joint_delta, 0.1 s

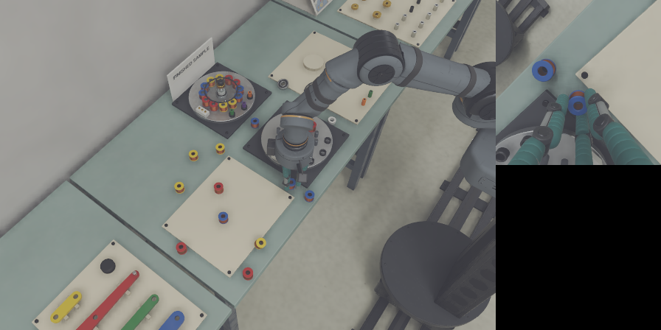R joints -34 -5 60 88 -9 37 29, 514 348 890, -1 0 -100, 0 100 0, 26. Torso joints 878. Base. Camera 177 955 2035, 35 -42 -84, -79 -61 -2

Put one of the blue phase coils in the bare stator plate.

R509508471494481544501491
